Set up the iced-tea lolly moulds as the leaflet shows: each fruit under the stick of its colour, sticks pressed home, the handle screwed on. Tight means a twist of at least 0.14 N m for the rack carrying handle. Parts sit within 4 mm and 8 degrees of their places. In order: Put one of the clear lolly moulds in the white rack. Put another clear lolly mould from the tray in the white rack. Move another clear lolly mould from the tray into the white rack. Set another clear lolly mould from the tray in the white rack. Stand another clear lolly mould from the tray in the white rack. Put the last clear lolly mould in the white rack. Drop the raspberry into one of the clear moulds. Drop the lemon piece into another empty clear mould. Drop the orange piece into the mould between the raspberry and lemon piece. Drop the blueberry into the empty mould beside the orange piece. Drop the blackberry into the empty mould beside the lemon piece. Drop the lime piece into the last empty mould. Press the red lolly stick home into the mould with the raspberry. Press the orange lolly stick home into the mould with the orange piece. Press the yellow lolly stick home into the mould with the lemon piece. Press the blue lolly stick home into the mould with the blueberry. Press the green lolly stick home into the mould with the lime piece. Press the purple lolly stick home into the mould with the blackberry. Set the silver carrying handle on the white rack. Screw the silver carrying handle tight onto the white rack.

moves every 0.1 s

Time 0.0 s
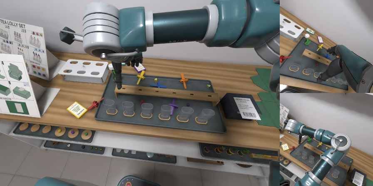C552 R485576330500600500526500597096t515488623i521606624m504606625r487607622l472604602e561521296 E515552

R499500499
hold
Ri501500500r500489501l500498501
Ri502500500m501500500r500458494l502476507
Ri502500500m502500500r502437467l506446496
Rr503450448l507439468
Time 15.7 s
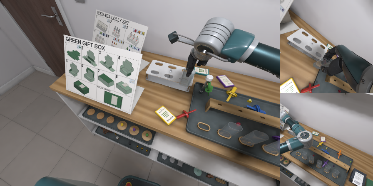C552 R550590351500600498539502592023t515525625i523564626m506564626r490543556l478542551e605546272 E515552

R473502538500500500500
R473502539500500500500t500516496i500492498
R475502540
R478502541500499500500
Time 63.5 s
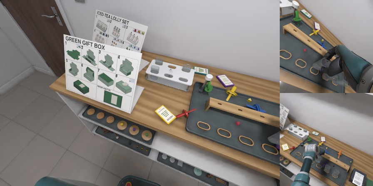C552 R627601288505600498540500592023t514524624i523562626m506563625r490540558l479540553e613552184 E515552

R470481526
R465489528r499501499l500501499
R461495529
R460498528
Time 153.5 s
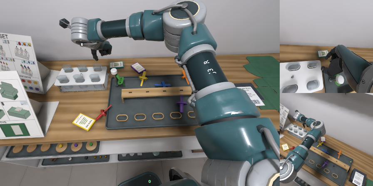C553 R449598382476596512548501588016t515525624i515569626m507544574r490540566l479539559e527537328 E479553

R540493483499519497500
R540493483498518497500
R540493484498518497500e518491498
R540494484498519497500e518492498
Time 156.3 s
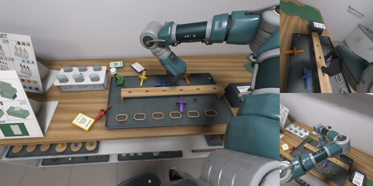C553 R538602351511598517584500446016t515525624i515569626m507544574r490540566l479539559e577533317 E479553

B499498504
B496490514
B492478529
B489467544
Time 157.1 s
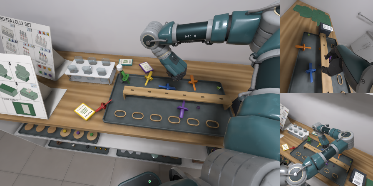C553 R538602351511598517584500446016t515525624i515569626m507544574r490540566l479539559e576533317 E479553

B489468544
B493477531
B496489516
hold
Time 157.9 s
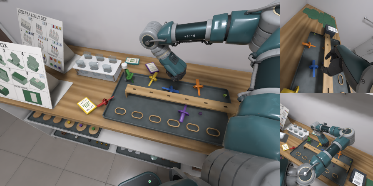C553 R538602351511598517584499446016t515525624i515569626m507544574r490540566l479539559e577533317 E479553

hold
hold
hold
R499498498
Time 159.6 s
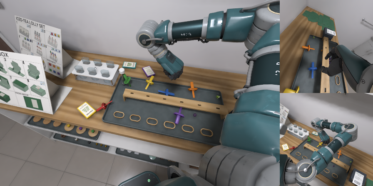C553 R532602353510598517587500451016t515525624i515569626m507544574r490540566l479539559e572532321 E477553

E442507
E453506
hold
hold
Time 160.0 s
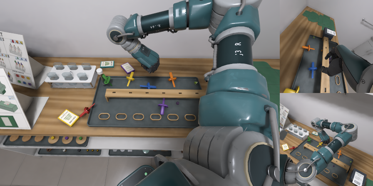C555 R509601357507598519595500467016t515525624i515569626m507544574r490540566l479539559e554532333 E466554

hold
hold
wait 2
R502500497500504500500t500499500i500501500
R504501497500509499500
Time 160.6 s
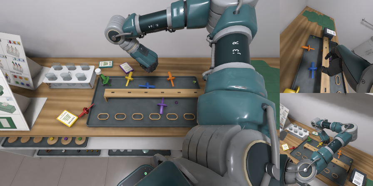C555 R509601357507598519594500466017t515525624i515569626m507544574r490540566l479539559e554532334 E466554

R506503497501514499500
R506504496501516499500
R507504496501518499500
R508504495501519499500
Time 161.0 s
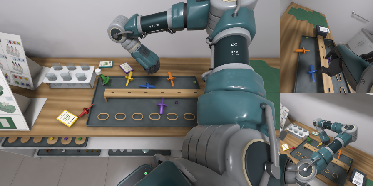C555 R512603356513598517584499446018t515524624i515570626m507544574r490540566l479539559e554534334 E466554

R508504496501519499500
R508504496500518499500
R508504495500518499500
R508504495501518499500
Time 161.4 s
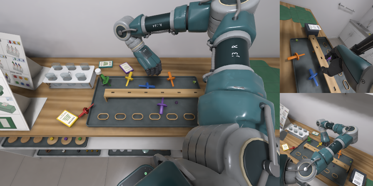C555 R516605355519597513564498423018t515524624i515570626m507544574r490540566l479539559e557537333 E466554

R508504495501518499500
R508504495501519499500e507502498
R509504495501519499500
R509503496501518499500
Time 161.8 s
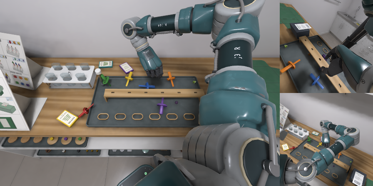C555 R519607353523597510544498410018t515524624i515570626m507544574r490540566l479539559e560537333 E466554

R509503497500518499500
R509503497500518499500
R509504497501518499500
R509505496501518499500
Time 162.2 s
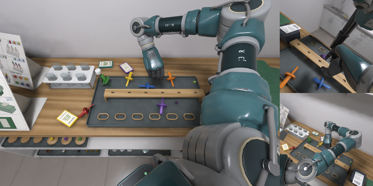C555 R523608352526596503520498402018t515524624i515570626m507544574r490540566l479539559e564539331 E466554

R509505496501519499500
R508504496501519498500
R508503496501518499500
R509503496500518499500
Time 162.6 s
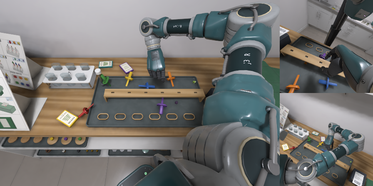C555 R527611351528596496489499401018t515524624i515570626m507544574r490540566l479539559e571542328 E466554

R510505499499518498500
R509507502498518497500e504503498
R509508504497518497500e503504499
R509507504497518497500e503504499
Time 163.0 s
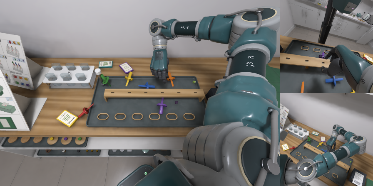C555 R530614352530594487467497406018t515524624i515570626m507544574r490540566l479539559e573544327 E466554

R510507503497518497500
R510507503497517497500
R511508503497517497500
R511509504497518497500
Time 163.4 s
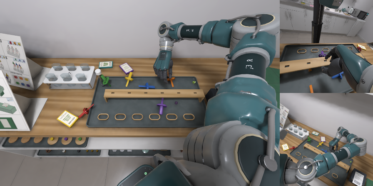C555 R535617353529592474444495417018t515524624i515570626m507544574r490540566l479539559e575547326 E466554

R511508504497518497500e507512496
R511507503497518497500e507511496
R511507502497518497500
R510507502498518497500
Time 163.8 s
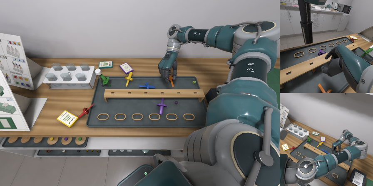C555 R539621355525589463424494435018t515524624i515570626m507544574r490540566l479539559e577550325 E466554

R510507503497518497500
R511507503497517497500
R511508503497517497500
R511508502497518497500
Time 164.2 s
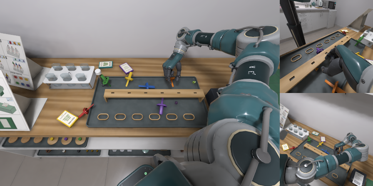C555 R543624356518587453410495457018t515524624i515570626m507544574r490540566l479539559e580552323 E466554

R512507503497518497500
R512507503497518497500
R512508502497518497500
R510510501497518497500
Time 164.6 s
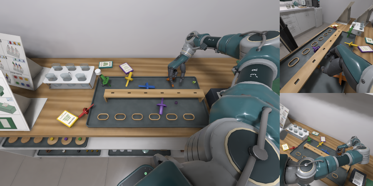C555 R548627358508583445402498482018t515524624i515570626m507544574r490540566l479539559e583554320 E466554

R506515498496517498500
R502520495495517499500
R500520494496514499500
R500516494497509499500
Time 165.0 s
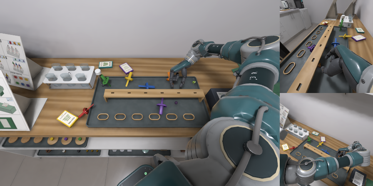C555 R549635357496579439400500506018t515524624i515570626m507544574r490540566l479539559e585556319 E466554

R499510494499505500500
R498506494
R499504493
R500506493
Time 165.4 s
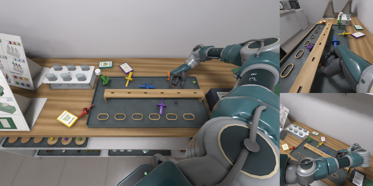C555 R549638355493579439401500510018t515524624i515570626m507544574r490540566l479539559e586557318 E466554

R501507492e501507499
R500506492e502507498
R500504493
R499501495
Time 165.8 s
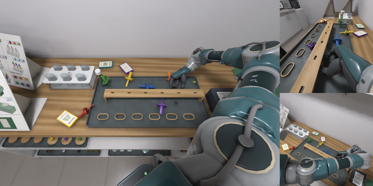C555 R549641353493579439401500510018t515524624i515570626m507544574r490540566l479539559e587559317 E466554

R499500497
hold
hold
R499500497
R499501496
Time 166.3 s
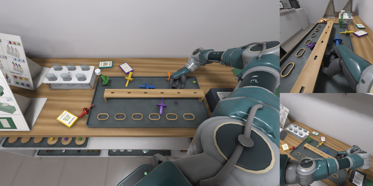C555 R549642352493579439401500510018t515524624i515570626m507544574r490540566l479539559e587559317 E466554

R499502495
R500503494
R500503494
R499503495
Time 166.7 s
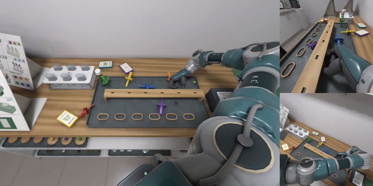C555 R549643351494579439401500510018t515524624i515570626m507544574r490540566l479539559e588559316 E466554

R499503495
R499503495
R499502495
R499501496
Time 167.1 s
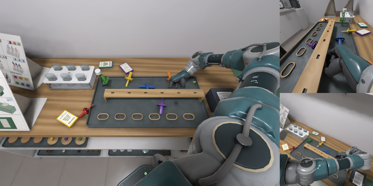C555 R548645349494579439401500510018t515524624i515570626m507544574r490540566l479539559e588559316 E466554

hold
hold
R499500499
R499501499
hold
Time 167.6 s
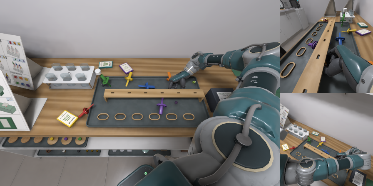C555 R548645349494579439401500510018t516523624i515569626m507544574r490540566l479539559e588559316 E466554

R500500499
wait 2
Rt499503500i500497499
Rt499505500i500494500
hold
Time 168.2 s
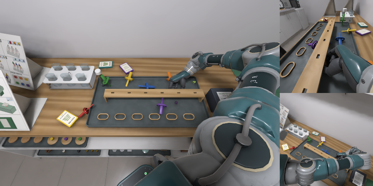C555 R548645349494579439401500510014t516526624i516566626m507544574r490540566l479539559e588559316 E466554

R499500498t499505500i500496500
Rt499504500i500495500
Rt499504500
Rt499501500i500498500
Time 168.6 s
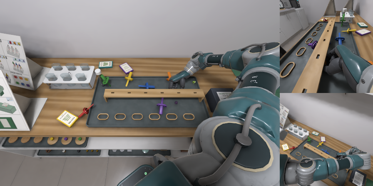C555 R548645350493579439401500510007t516530625i516562626m507544574r490540566l479539559e588559316 E466554

Rt499504499i500496499m500500499r500500499l500500499
R500500499m500500497r500500498l500500498
R500499500i500496499r500500497
R500499501
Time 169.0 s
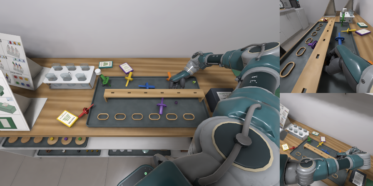C555 R549645350493579439401500510006t516531624i515561626m507544572r490540564l479539558e587559316 E466554

R499498502
R499497503
R500496503
R500496503
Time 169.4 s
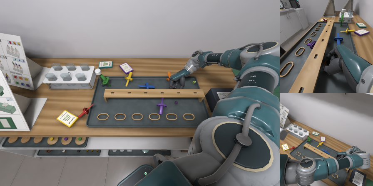C555 R549644352493579439401500510006t515531624i515560626m507544571r490540563l479539557e587559317 E466554

R500495502
R500495502
R500495502
R500496501
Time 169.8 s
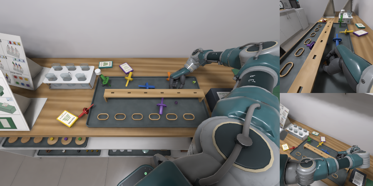C555 R549642353493579439401500510006t515531624i515560626m507544571r490540563l479539557e586559317 E466554

R500497500
hold
R500499499
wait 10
Rt501503499m500500499r500501499l500500499
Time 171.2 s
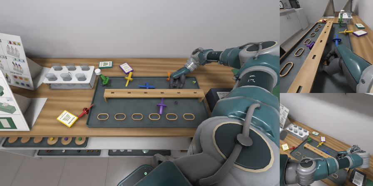C555 R549642354493579439401500510006t515531624i515560626m507544571r490540563l479539557e586559318 E466554

hold
hold
hold
hold
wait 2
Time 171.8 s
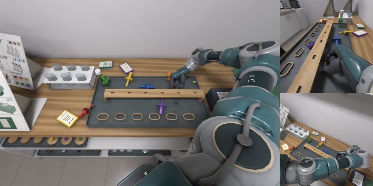C555 R549642354493579439401500510006t516531624i515560626m507544571r490541562l478539556e586559318 E466554

R500489501
R499478504
R497467506
R495463505500498500500
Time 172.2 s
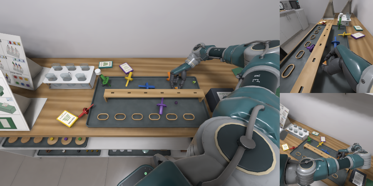C555 R548635356493579439401500510006t516531624i515560626m507544571r490541562l478539556e588557316 E466554

R494469503501492501500
R492480501503486502500
R490489499504482503500
R490492497505482503500
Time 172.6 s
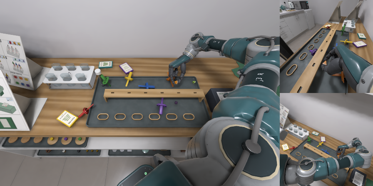C555 R546625357502581442400497493006t516531624i515560626m507544571r490541562l478539556e586556318 E466554

R490493495505482503500
R490492495505482503500
R490492496504481503500
R490493497504481503500
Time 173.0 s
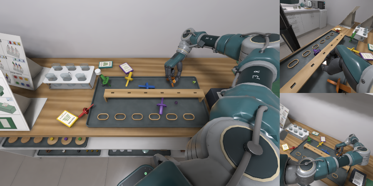C555 R542623356512585449406494467006t516531624i515560626m507544571r490541562l478539556e583555321 E466554

R490493496504482503500e490494508
R490493494505482503500
R491492494505482503500
R490493495505482503500
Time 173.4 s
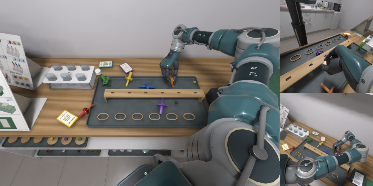C555 R539620355521589460418493443006t516531624i515560626m507544571r490541562l478539556e580553323 E466554

R489493496505482503500
R490493495504481503500
R491493494504481503500
R491493494505482503500
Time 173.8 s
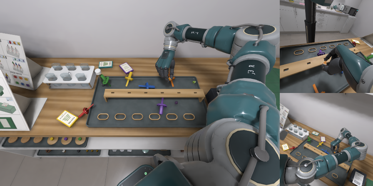C555 R535618354526593472437494423006t516531624i515560626m507544571r490541562l478539556e577552325 E466554

R491492495505482503500
R490492495505482503500
R489492495504482503500
R489493495503482502500
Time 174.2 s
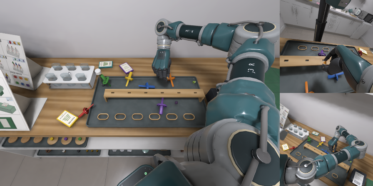C555 R531615354527595486459498409006t516531624i515560626m507544571r490541562l478539556e576550326 E466554

R487494497502482501500
R486495498501481501500
R485496499500481501500e481494510
R486496500499481501500
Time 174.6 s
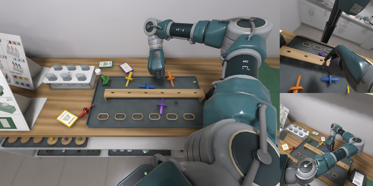C555 R526613354528596495485499401006t516531624i515560626m507544571r490541562l478539556e570548329 E466554

R486495500499481501500
R485495499500481500500
R485495499500481500500
R484495500500481501500e482493507
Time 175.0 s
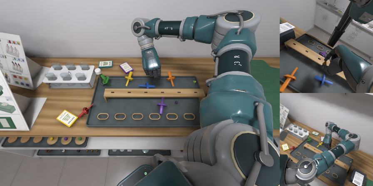C555 R520611354528596502513498401006t516531624i515560626m507544571r490541562l478539556e563546333 E466554

R486495500500481501500e482489506
R486496500500481501500e483489505
R486496499500481501500e485494504
R486495499500481501500e484491504
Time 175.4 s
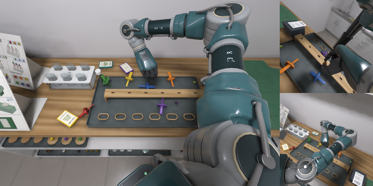C555 R514610355524597509540498408006t516531624i515560626m507544571r490541562l478539556e556543335 E466554

R486496499500481500500e483488503
R486495500501481501500e484489503
R486496501500481501500
R487496501500481501500
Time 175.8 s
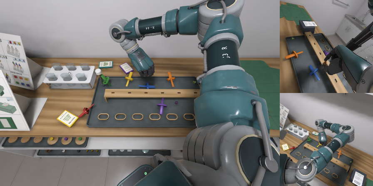C555 R508608356520597515564499423006t516531624i515560626m507544571r490541562l478539556e550539336 E466554

R487497499500481500500
R486496498500481501500
R484495500500481501500
R483496502501482501500e485489500
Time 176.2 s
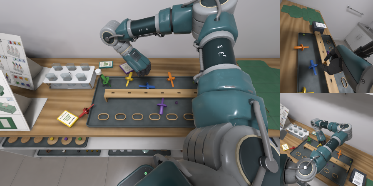C555 R502607357514597520582500443006t516531624i515560626m507544571r490541562l478539556e545537337 E466554

R480497503502481500500e480484499
R476496504502481500500e479487500
R473496505502481500500
R473497505503481501500
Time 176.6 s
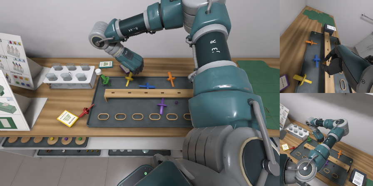C555 R493606360507597525595501468006t516531624i515560626m507544571r490541562l478539556e537532337 E466554

R474498505503481501500
R474496504503481501500
R474496504503481500500
R473496505503481500500
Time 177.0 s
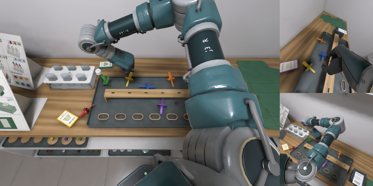C555 R481605363499596529600502495006t516531624i515560626m507544571r490541562l478539556e530531337 E466554

R472497506502481500500
R473496507502482501500
R473496507503481501500
R473496507503481501500
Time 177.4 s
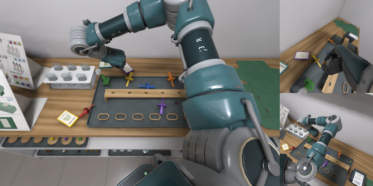C555 R470604366491595531598503522006t516531624i515560626m507544571r490541562l478539556e525529336 E466554

R472497506503481501500
R472497507503481501500
R473497506503481500500
R474498506503481500500
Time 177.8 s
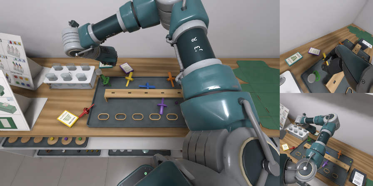C555 R458603370482593530588502548006t516531624i515560626m507544571r490541562l478539556e520529336 E466554

R473498506503481501500
R471498506502481501500
R467501508502482501500
R462504510502484502500
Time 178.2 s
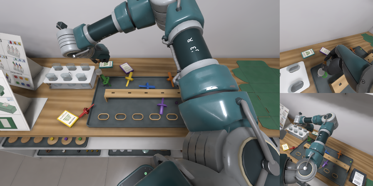C555 R445602373473592527572501570006t516531624i515560625m507544571r490541562l478539556e517529335 E466554

R458505512502485503500
R457505514502485503500
R457507514502485503500
R458508514501485503500
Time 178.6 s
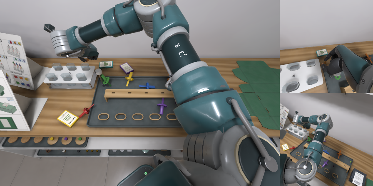C555 R427605379465591522555501584006t516531624i516560625m507544571r490541562l478539556e508534334 E466554

R457507515501485503500
R457507517502486503500
R457508516502486503500
R460508513502486503500
